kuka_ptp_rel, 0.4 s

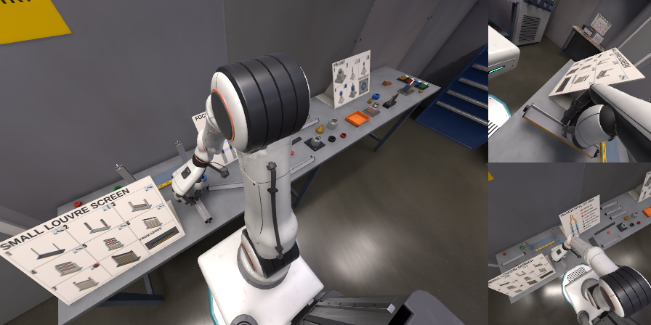R joints 5 9 134 33 61 -149, 408 99 83, 1 0 -100, -1 100 0, 0, tips 21 57 176, 34 74 178, 8 76 177, -14 60 79, -31 60 72. Torso joints 538. Base. Head -34 52. Camera 3 115 778, 51 -34 -79, -56 -83 0

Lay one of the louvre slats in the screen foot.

PTP_REL {A1 1.01, A2 -1.60, A3 -0.57, A4 -2.41, A5 2.31, A6 0.77}
GRIP(0.6)
